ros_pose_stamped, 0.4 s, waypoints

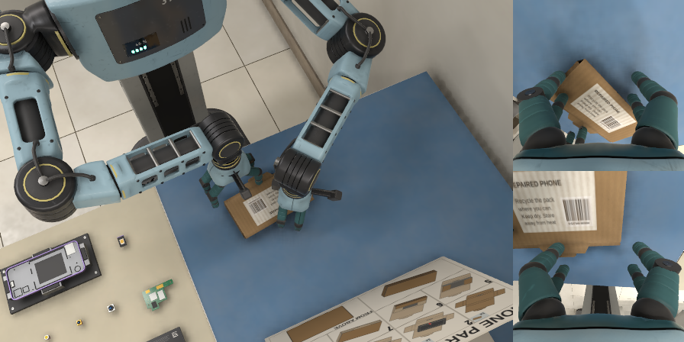R 366 8 847, 4 1 -100, 0 -100 -1, 93, tips 18 -54 131, 19 54 131, -19 54 131, -19 -54 131. L 462 109 831, -9 6 -99, 74 -66 -11, 90, tips 19 53 131, 19 -53 131, -19 -55 131, -19 54 131. Base. Camera 777 -121 1868, -37 17 -91, 48 87 -3
right_pose: {position: {x: 0.3655, y: 0.0076, z: 0.8473}, orientation: {x: -1.000, y: 0.000, z: -0.018, w: 0.004}}
right_gripper: {position: 0.0926}
right_thumb: {thumb_x: 0.0184, thumb_y: -0.0544, thumb_z: 0.1312}
right_index: {index_x: 0.0186, index_y: 0.0543, index_z: 0.1310}
right_middle: {middle_x: -0.0186, middle_y: 0.0539, middle_z: 0.1312}
right_ring: {ring_x: -0.0186, ring_y: -0.0544, ring_z: 0.1309}
left_pose: {position: {x: 0.4622, y: 0.1094, z: 0.8312}, orientation: {x: -0.911, y: -0.409, z: 0.027, w: 0.046}}
left_gripper: {position: 0.0895}
left_thumb: {thumb_x: 0.0186, thumb_y: 0.0527, thumb_z: 0.1314}
left_index: {index_x: 0.0186, index_y: -0.0530, index_z: 0.1314}
left_middle: {middle_x: -0.0186, middle_y: -0.0554, middle_z: 0.1306}
left_ring: {ring_x: -0.0186, ring_y: 0.0536, ring_z: 0.1311}
base: {forward: 0.0000, left: 0.0000, turn_left: 0.000}

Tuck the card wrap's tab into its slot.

right_pose: {position: {x: 0.3801, y: 0.0097, z: 0.8398}, orientation: {x: -0.999, y: -0.016, z: 0.029, w: 0.004}}
right_index: {index_x: 0.0186, index_y: 0.0544, index_z: 0.1309}
right_middle: {middle_x: -0.0186, middle_y: 0.0544, middle_z: 0.1307}
right_ring: {ring_x: -0.0186, ring_y: -0.0545, ring_z: 0.1308}
left_pose: {position: {x: 0.4659, y: 0.1102, z: 0.8244}, orientation: {x: -0.913, y: -0.407, z: 0.015, w: 0.034}}
left_gripper: {position: 0.0893}
left_thumb: {thumb_x: 0.0186, thumb_y: 0.0529, thumb_z: 0.1314}
left_index: {index_x: 0.0186, index_y: -0.0529, index_z: 0.1314}
left_middle: {middle_x: -0.0186, middle_y: -0.0243, middle_z: 0.1316}
left_ring: {ring_x: -0.0186, ring_y: 0.0538, ring_z: 0.1311}
base: {forward: 0.0001, left: 0.0001, turn_left: 0.000}
